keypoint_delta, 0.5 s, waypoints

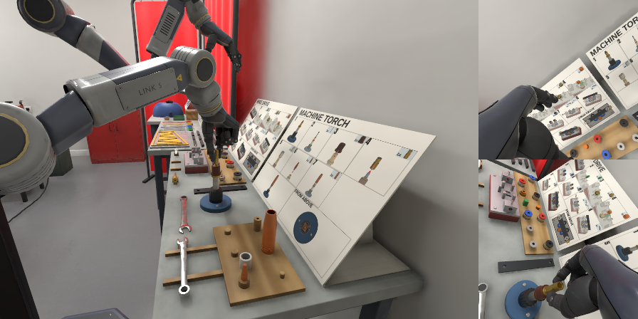R -55 178 570, 0 100 0, 42 0 91, 4, tips 16 33 124, 15 61 126, 7 44 70, -10 41 62, -21 41 56. L -64 -53 818, 0 100 0, -97 0 -23, 96, tips 15 12 123, 21 -106 124, 4 -106 125, -13 -107 122, -28 -104 102. Base. Camera 328, 1 32 95, 100 -4 0

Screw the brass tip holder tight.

R500500500502501504498501496t488504499i512496499m500500500r500500500l500500500 L500500500 B500500500
